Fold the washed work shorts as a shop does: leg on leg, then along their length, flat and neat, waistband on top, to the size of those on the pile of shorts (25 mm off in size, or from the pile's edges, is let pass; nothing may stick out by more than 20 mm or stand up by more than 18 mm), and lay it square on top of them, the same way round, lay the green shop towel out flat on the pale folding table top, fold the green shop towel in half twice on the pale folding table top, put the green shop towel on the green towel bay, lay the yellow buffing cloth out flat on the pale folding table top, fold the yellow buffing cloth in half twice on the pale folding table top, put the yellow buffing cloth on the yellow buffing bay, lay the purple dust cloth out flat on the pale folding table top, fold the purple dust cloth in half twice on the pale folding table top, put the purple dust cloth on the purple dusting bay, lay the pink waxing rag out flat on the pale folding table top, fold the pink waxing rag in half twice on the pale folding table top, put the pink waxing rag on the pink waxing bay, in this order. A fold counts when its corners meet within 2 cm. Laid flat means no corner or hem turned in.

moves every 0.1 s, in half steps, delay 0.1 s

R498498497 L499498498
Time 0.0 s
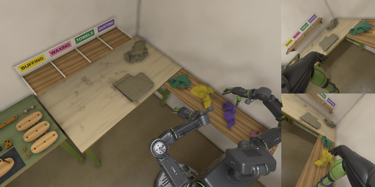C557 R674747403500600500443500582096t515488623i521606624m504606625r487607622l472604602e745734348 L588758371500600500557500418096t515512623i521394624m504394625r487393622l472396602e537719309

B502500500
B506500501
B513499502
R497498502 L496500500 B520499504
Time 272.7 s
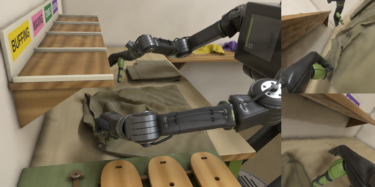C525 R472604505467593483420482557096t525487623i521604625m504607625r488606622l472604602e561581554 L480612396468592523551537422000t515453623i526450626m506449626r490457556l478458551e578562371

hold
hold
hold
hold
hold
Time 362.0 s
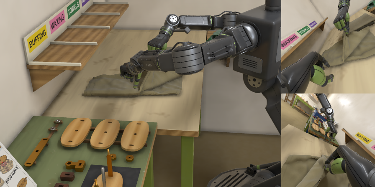C528 R510684681481594472447466423000t515539625i516553626m507545563r490543556l478542551e604652723 L483685630491596525533527409015t515474624i515432626m506456574r490460566l479461560e532621536

R502498500
hold
hold
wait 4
R511496489502500498500
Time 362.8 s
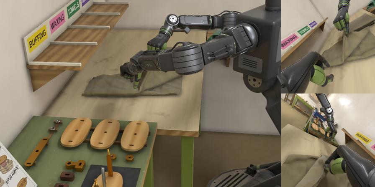C528 R510684681481594472447466423000t515539625i516553626m507545563r490543556l478542551e604652723 L483685630491596525533527409015t515474624i515432626m506456574r490460566l479461560e532621536

R518496475504498498500
R525496462506496496500
R530496454508494495500
R534494450508492495500
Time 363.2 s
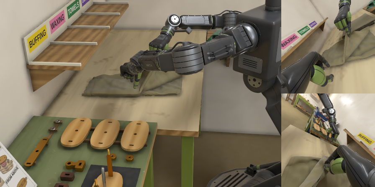C528 R513684676483595474447469421000t515539625i516553626m507545563r490543556l478542551e605651724 L483685630491596525533527409015t515474624i515432626m506456574r490460566l479461560e532621536

R536494453510492495500e498480504
R538494455513492493500
R538498455513492493500
R538512455513492493500
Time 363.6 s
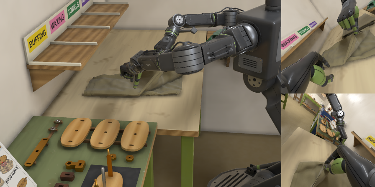C528 R520683666488598481451478416000t515539625i516553626m507545563r490543556l478542551e605648725 L483685630491596525533527409015t515474624i515432626m506456574r490460566l479461560e532620536

R537528459513492493500
R535540463515490491500
R531548466515492491500e483496483
R527550468517494491500
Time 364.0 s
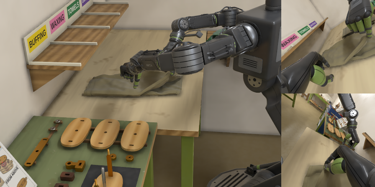C528 R528689658495599491455490411000t515539625i516553626m507545563r490543556l478542551e603647723 L483685630491596525533527409015t515474624i515432626m506456574r490460566l479461560e532621536

R524550472519496491500
R520548477519498491500
R515546485517500493500e484512475
R511538489514500495500e488522475
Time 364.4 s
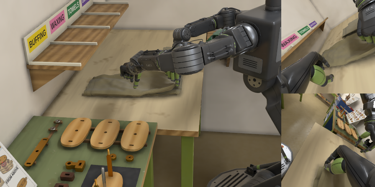C528 R533702652503600506458506410000t515539625i516553626m507545563r490543556l478542551e599647718 L483685630491596525533527409015t515474624i515432626m506456574r490460566l479461560e532621536

R507530492510500495500
R504514494
R502504498502500500500
R502498500
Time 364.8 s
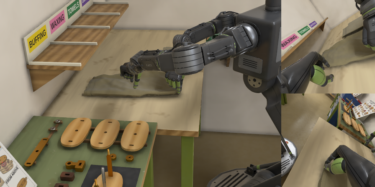C528 R534707651506599512458513410000t515539625i516553626m507545563r490543556l478542551e597649715 L483685630491596525533527409015t515474624i515432626m506456574r490460566l479461560e532621536

hold
hold
R504496498t501507497i501492497m500499503r500499502l500499501
Rt501497498i500504499m500498507r500498506l501499503
Rt501491499i499511499m500499506l501498507
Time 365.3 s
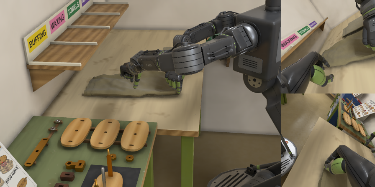C528 R534707650506599512458513410000t515539625i516553626m507545563r490543556l478541551e597649715 L483685630491596525533527409015t515474624i515432626m506456574r490460566l479461560e532621536

Rt500490500i498513500m500499508l500499504
Ri499510500m499500505r500500502
Ri500504500r500500502l500500502
Rt500499500m500501502
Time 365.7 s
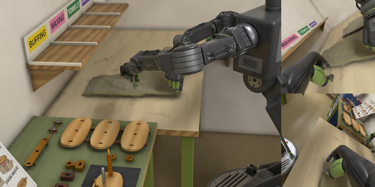C528 R534707650505599512458513410010t515529625i515565625m506543573r490541562l478540556e597649715 L483685630491596525533527409015t515474624i515432626m506456574r490460566l479461560e532621536

Rm500500501r500500502
R504496498i499500500r500500502l500500501
Rl500500501
R504494496r500499502
hold
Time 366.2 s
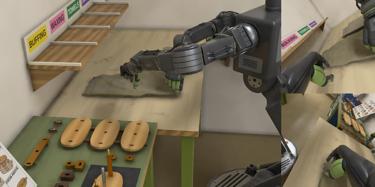C528 R534707650506599512458513410011t515528624i515566625m506543574r490541565l478539559e597649715 L483685630491596525533527409015t515474624i515432626m506456574r490460566l479461560e532621536

R502496496
hold
hold
hold
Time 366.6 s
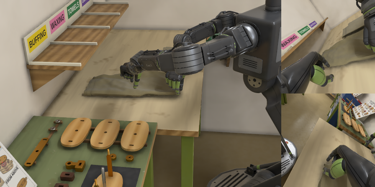C528 R534707650506599512458513410011t515528624i515566625m506543574r490540566l479539559e597649715 L483685630491596525533527409015t515474624i515432626m506456574r490460566l479461560e532621536

R502480494498502502500
R503460488496506502500
R503452490494512504500
R502454498494520506500
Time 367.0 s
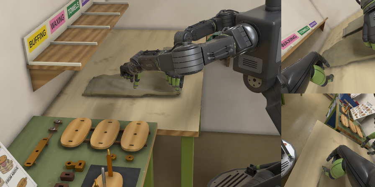C528 R534701648505599510455511411011t515528624i515566625m506543574r490540566l479539559e597647715 L483685630491596525533527409015t515474624i515432626m506456574r490460566l479461560e532621536

R499458516494526506500
R500464532494532504500
R496468548496536504500
R494470558496536504500
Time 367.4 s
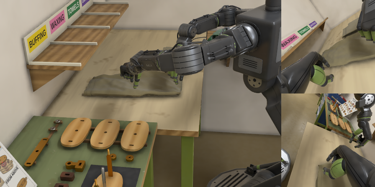C528 R533692654503600504435505424011t515528624i515566625m506543574r490540566l479539559e602643723 L483685630491596525533527409015t515474624i515432626m506456574r490460566l479461560e532621536

R495476560496536506500
R500482558496536506500e531486534
R502486552496536504500
R505490544498536500500
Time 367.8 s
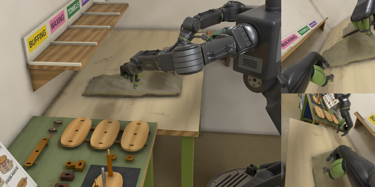C528 R532689665500600501419501442011t515528624i515566625m506543574r490540566l479539559e607641729 L483685630491596525533527409015t515474624i515432626m506456574r490460566l479461560e532621536

R507492541500534500500
R507494545502536500500
R507494545500536500500
R507494545500536500500
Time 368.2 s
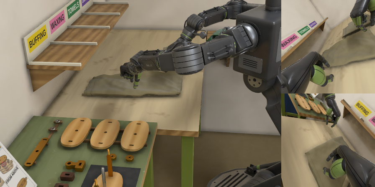C528 R533688674500600500406500466011t515528624i515566625m506543574r490540566l479539559e612639734 L483685630491596525533527409015t515474624i515432626m506456574r490460566l479461560e532621536

R507492545500536500500e513488511
R507492545502536500500
R505494540502532500500
R505496537500528500500
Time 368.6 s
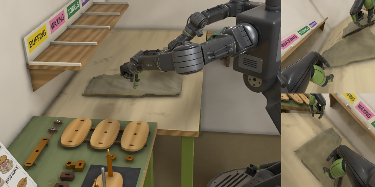C528 R534686685500600501400500495011t515528624i515566625m506543574r490540566l479539559e617637737 L483685630491596525533527409015t515474624i515432626m506456574r490460566l479461560e532621536

R506496531500524500500
R506498523500518500500
R503498512500510500500
hold
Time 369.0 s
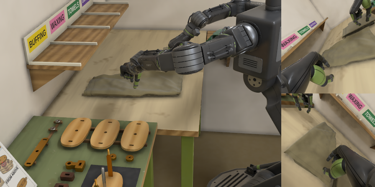C528 R535686690500600500400500508011t515528624i515566625m506543574r490540566l479539559e618637738 L483685630491596525533527409015t515474624i515432626m506456574r490460566l479461560e532621536

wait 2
R504498500
L502498502
R504498502 L502498504 B500499502
R504498502500502500500 L502498506500502500500 B500499504
R504498504 L501496510 B500498505
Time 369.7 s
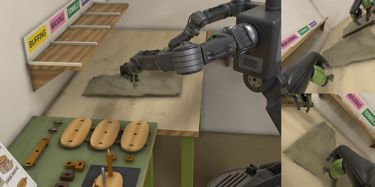C528 R535686690500600500400500508011t515528624i515566625m506543574r490540566l479539559e618637738 L483686631491596525533527409015t515474624i515432626m506456574r490460566l479461560e532621536

R504498506500502500500 L499496512500502500500 B499498506
R505498508500504500500 L497498514500504500500 B499497508
R507498509 L497498516 B499496510
R505498508500504500500 L497496518500504500500 B500496511
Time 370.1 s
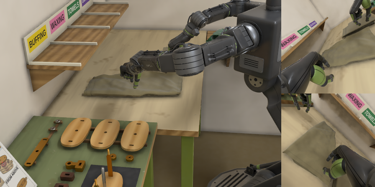C528 R535686690501600500400501509011t515528624i515566625m506543574r490540566l479539559e618637739 L483686631491596525533526409015t515474624i515432626m506456574r490460566l479461560e532622536

R505498512500506500500 L496496522498506500500 B499496512
R505498514500506500500 L494498524500506500500 B499495513
R507498513500506500500 L496498524500506500500 B499495514
R509496515500506502500 L496496526500506502500 B499495516
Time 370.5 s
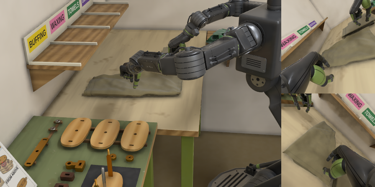C528 R535686690501600500400501509011t515528624i515566625m506543574r490540566l479539559e616637740 L483686631492597525533526409015t515474624i515432626m506456574r490460566l479461560e534626536

R507498517500506500500 L492496527500506502500 B499494517
R507498517500508500500 L492498529500506500500 B499493518
R509498517500508500500 L491496533500508500500 B499493519
R511498519500508500500 L493496536500508500500 B499493520
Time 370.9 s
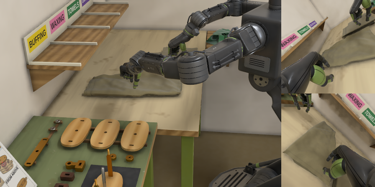C528 R534686690501600500400501509011t515528624i515566625m506543574r490540566l479539559e614638743 L483686631492597524533526409015t515474624i515432626m506456574r490460566l479461560e537631537

R509498519500508500500 L491496535500508500500 B499493520
R509498519500508500500 L491498535500508502500 B498492521
R508498521502510500500e508492507 L491498537500510502500 B498492522
R510498523502510500500 L491496537500510500500 B499492523
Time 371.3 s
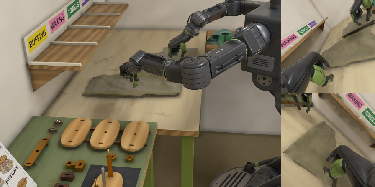C528 R535686690501600500400501509011t515528624i515566625m506543574r490540566l479539559e612637745 L483686631491597524533526409015t515474624i515432626m506456574r490460566l479461560e540636539

R508496523500510500500 L489496539500508500500 B499492523
R508500523500510500500 L489498541500508500500 B498491524
R510498523500510500500 L489498541500510500500 B498491524
R512498523500510500500 L491496541500510502500 B499491525
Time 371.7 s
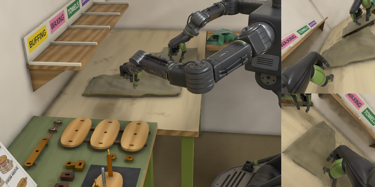C528 R535686690501600501400501509011t515528624i515566625m506543574r490540566l479539559e609637747 L483686631492597524533526409015t515474624i515432626m506456574r490460566l479461560e542640541

R510496523500510500500 L491496541502510502500 B499491525
R508498523500510500500 L487498541500510500500 B498491525
R508498523500510502500 L489496541500510500500 B498491525
R510498523500510502500 L489496543500510502500 B498491525
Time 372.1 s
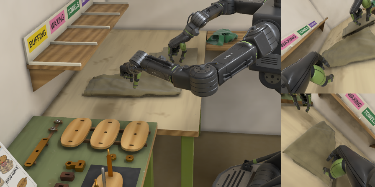C528 R535686690501600500400501510011t515528624i515566625m506543574r490540566l479539559e605637751 L483686631492597525532526409015t515474624i515432626m506456574r490460566l479461560e547645545

R510498525500510500500 L491498543500510502500 B499491525
R510498525500510500500 L489496543500510500500 B499491524
R508498523500508500500 L489496541500510500500 B499491524
R508498523500510500500 L491498539500510500500 B498492523
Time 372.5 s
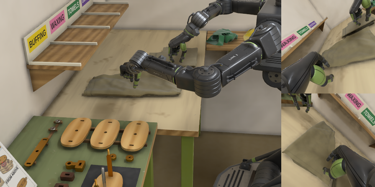C528 R535686691500600500400500509011t515528624i515566625m506543574r490540566l479539559e603637753 L483685632491597525532526409015t515474624i515432626m506456574r490460566l479461560e549647549

R510498521500510500500 L491496537500508500500 B498492523
R510498521500508500500e507490509 L491496537500508500500 B498492523
R508498521500508500500 L491498537500508502500e475506538 B499492522
R508498521500510500500 L491498539500510502500 B499492522
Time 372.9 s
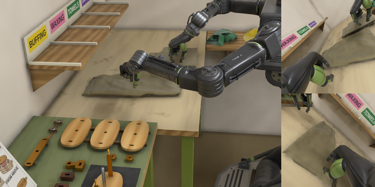C528 R535687690500600500400500509011t515528624i515566625m506543574r490540566l479539559e598636756 L483686631492597525532526409015t515474624i515432626m506456574r490460566l479461560e553650554

R506496521500508500500 L489494537500508502500 B499493521
R508500521500508498500 L491500533500508500500 B499493520
R509496519500508500500 L492496529500508500500 B499493518
R509498517500508500500 L494498530500506500500 B499494517
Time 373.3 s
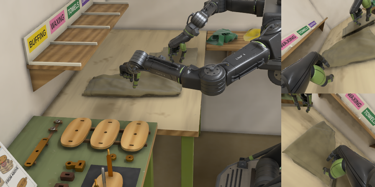C528 R535686691501600500400501510011t515528624i515566625m506543574r490540566l479539559e595636757 L483685632491596525532526409015t515474624i515432626m506456574r490460566l479461560e556650559

R507498517500506500500 L496498530500506500500 B499494517
R505498514500506500500 L494496526500506502500 B499494516
R505498512500506500500 L494496524500506502500 B499495514
R507498513500506500500 L494496522500506500500 B499496513
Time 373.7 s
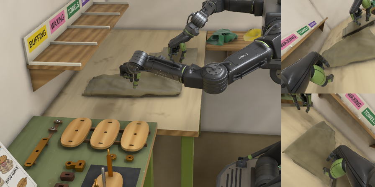C528 R535686691501600500400501509011t515528624i515566625m506543574r490540566l479539559e593636758 L483686632491596525532526409015t515474624i515432626m506456574r490460566l479461560e558650562

R505498510 L496498520500504500500 B499496512
R505498510500504500500 L497498518500504500500 B499496510
R505498508 L499498516 B499497509
R505498508500504502500 L499496514500502500500 B499497507
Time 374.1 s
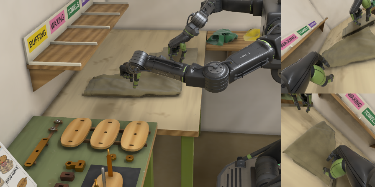C528 R535686690501600500400501509011t515528624i515566625m506543574r490540566l479539559e591636759 L483686632492596525532526409015t515474624i515432626m506456574r490460566l479461560e559650565

R504498506 L499496510500502500500 B500498506
L499496508 B500498505
R502498502 L500498506 B500499503
R504498502 B500499502
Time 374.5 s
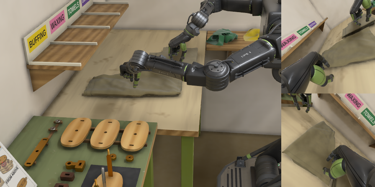C528 R535686691500600500400500509011t515528624i515566625m506543574r490540566l479539559e590636760 L483685632492596525532526409015t515474624i515432626m506456574r490460566l479461560e560650566

hold
hold
hold
R491498507t500489500i500511500 L504498504500494498500t500509500i500491500
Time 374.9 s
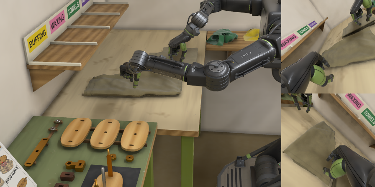C528 R535686691500600500400500509011t515528624i515566625m506543574r490540566l479539559e590636760 L483685632492597525533526409015t515474624i515432626m506456574r490460566l479461560e560650567

R479500514498500500500t500488500 L505498508498488496500
R470502520496500502500 L507498511496482496500
R464502525496500502500 L507498515496478494500
R460502531496500502500t500499500 L509500517495474492500
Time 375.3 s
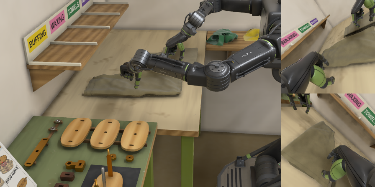C528 R531687693500600499400500509027t515518625i515576625m506543574r490540566l479539559e590637761 L483686633492597523540524412027t515482624i515424626m506456574r490460566l479461560e561650565

R455502533494500502500 L510504521495472492500
R456504531494500502500 L510504523495472492500
R458506527494500502500 L508504523495470492500
R458508521e496502496 L508506525495470492500
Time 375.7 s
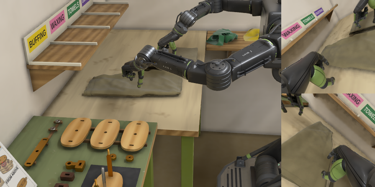C528 R521688699500600495400500509028t515517624i515577625m506543574r490540566l479539559e592638762 L485687637494598518559518421028t515483624i515423626m506456574r490460566l479461560e561648564

R461510517496500500500 L508508525497470492500
R459510513494500502500 L508506527499470492500
R459510511494500502500 L508506531499470490500
R457510511496500502500 L507508535499470490500e486492527
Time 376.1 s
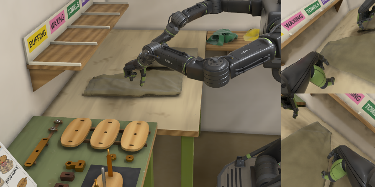C528 R510691703500600491400500508028t515517624i515577625m506543574r490540566l479539559e590640760 L486689643498599514578511438028t515483624i515423626m506456574r490460566l479461560e559646567

R457510511496500502500 L507510535501470492500
R459514509494500502500 L507514535501470492500
R463514507494500502500 L508518533501470490500
R471518506496500502500 L508522529501470492500
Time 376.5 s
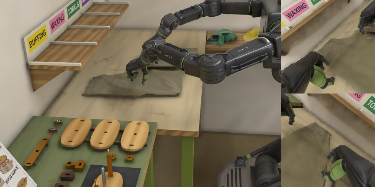C528 R502693705499599487400500508028t515517624i515577625m506543574r490540566l479539559e588641757 L488692649501599514589506454028t515483624i515423626m506456574r490460566l479461560e557646572

R480522502496500502500 L506528525501470492500
R492532501e495512490 L507536517500480494500
R500542500 L506544506500490498500
R500542498 L504546500500496500500
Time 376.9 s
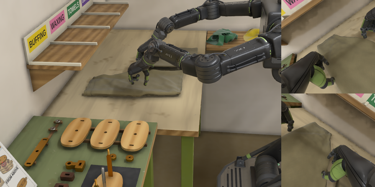C528 R497699706499599484400501508028t515517624i515577625m506543574r490540566l479539559e586644754 L489698655504599515596500473028t515483624i515423626m506456574r490460566l479461560e555649578

R498538496 L502542498
R500522498 L502524500
L502508500
hold
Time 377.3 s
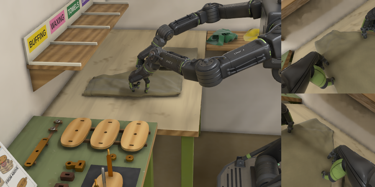C528 R496707705499599484400500508028t515517624i515577625m506543574r490540566l479539559e586648752 L489707655504599515597500475028t515483624i515423626m506456574r490460566l479461560e556653579

hold
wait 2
L502498498
R502498498 L502498496
hold
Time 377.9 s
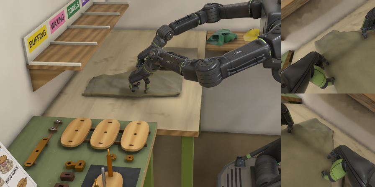C528 R496707706499599484400500508028t515517624i515577625m506543574r490540566l479539559e586648752 L489707655504599515597500475028t515483624i515423626m506456574r490460566l479461560e556653579

hold
L502498500
hold
R502500498 L502500500
R502504498 L502504500
R502508498 L502508500
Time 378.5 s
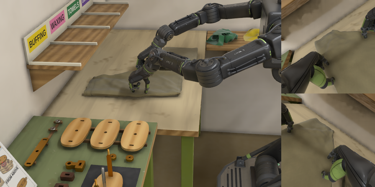C528 R496708705499599484400500508028t515517624i515577625m506543574r490540566l479539559e586648752 L489708655504599515597500475028t515483624i515423626m506456574r490460566l479461560e556653579

R504510498 L502510500
R504508498 L502510502
R504508498 L502510500
R502508498 Li499499499
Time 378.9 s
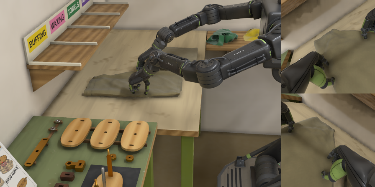C528 R497710705499599485400500508028t515517624i515577625m506543574r490540566l479539559e586649752 L489709655504599515597500474028t515483624i515424626m506456574r490460566l479461560e556654579

R502508498
L502504498
R502506498 Li500499500
L502504500t499501500
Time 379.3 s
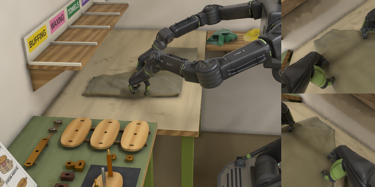C528 R497710705499599484400500508028t515517624i515577625m506543574r490540566l479539559e586650752 L489710655504599515597500474028t515483624i515423625m506456574r490460566l479461560e557655580

hold
R504508498 L502504498t499502500i500499501
Ri500501501 L502506498
R504506498t501501500
hold
hold
Rt501500500 Li500498500
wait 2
Rt501505500i501493500 Lt500496500i500504500
Lt500495500
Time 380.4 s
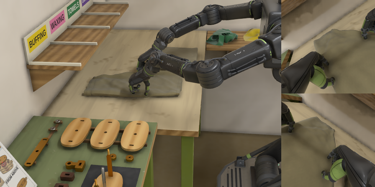C528 R497710705498599485400500508028t515517624i515577626m506543574r490540566l479539559e586650752 L489710655503599515597501475028t515483624i515424625m506456574r490460566l479461560e557655580

Rt500505500i500493499 Li500504500
Rt500505500i500492499 L504506498t500496500i500504500
Lt500496500i500504500
Rt500505500 Li500500501
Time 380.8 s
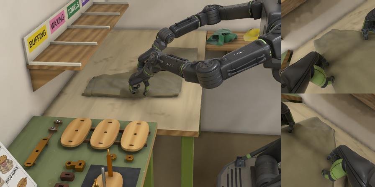C528 R497710705498599484400500508021t515521625i515570625m506543574r490540566l479539559e586650752 L488710655503599515597501475023t515478624i515425625m506456574r490460566l479461560e557655580

Rt500505500i500495500 Lt500496500
Rt500506500i500495500 Lt499496500
R502506500t500506500i500494500 Lt499496500i500501499
Rt500507500i500493500 Lt500496500
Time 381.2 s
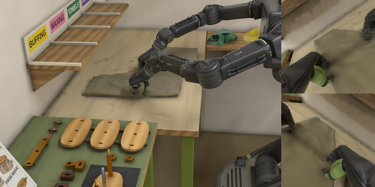C528 R497710705499599484400500508016t515524625i515567626m506543574r490540566l479539559e586650751 L489710655503599515597501475020t515475625i515425626m506456574r490460566l479461560e557655580

Rt500507499i500493499 Lt500495500
Rt500508499i501491499 Lt500495500i500499500
Rt500508499i501492499 Lt500495500
Ri501493500 Lt500495499
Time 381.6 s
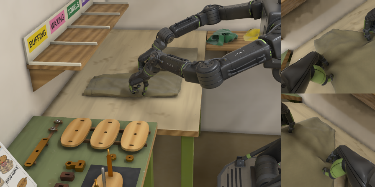C528 R497710705498599484400500508008t515529625i515561626m506543574r490540566l479539559e586650751 L489710655503599515597501475016t515471625i515424625m506456574r490460566l479461560e557655580

Rt500506500i501493500 Lt500494499
R504508500t500506499i501497499
Rt500507499
R504508500t500505499i501493498 L502506500t500497500
